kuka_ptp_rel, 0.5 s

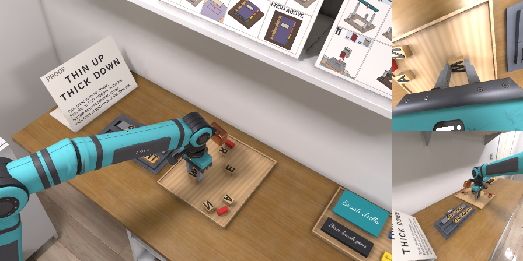R joints 26 11 96 0 73 -14, 685 -307 35, 0 0 -100, 21 98 0, 33. Base. Camera 13 -717 1137, 57 34 -75, 52 -85 1

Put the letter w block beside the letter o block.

PTP_REL {A1 -4.40, A2 -2.85, A3 -0.29, A4 0.08, A5 3.23, A6 15.88}
GRIP(28.4)
